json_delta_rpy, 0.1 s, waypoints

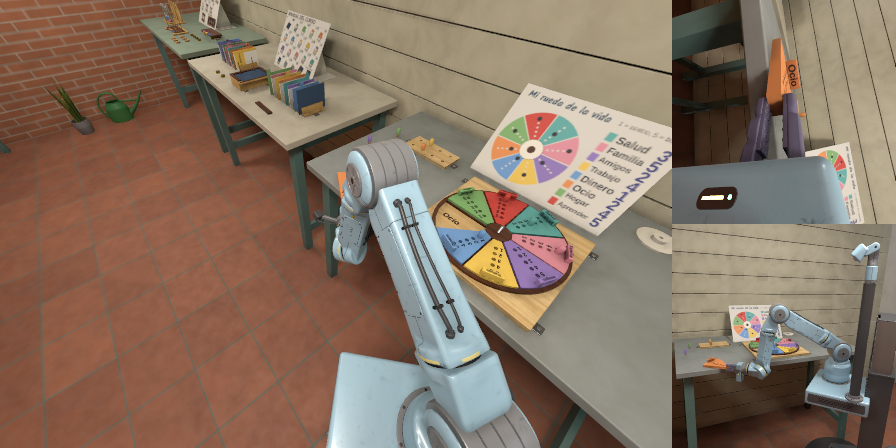R 621 267 865, 98 21 0, 0 0 100, 14. Base. Camera 17 197 1449, 64 11 -76, 16 -99 0

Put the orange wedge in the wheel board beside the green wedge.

{"arm": {"position": {"x": 3.0, "y": 1.5, "z": 37.2}, "rotation": {"roll": -9.4, "pitch": -2.0, "yaw": -0.9}, "grip": 0.00}, "base": {"forward": -0.2, "left": -0.2, "turn_left": 0.0}}
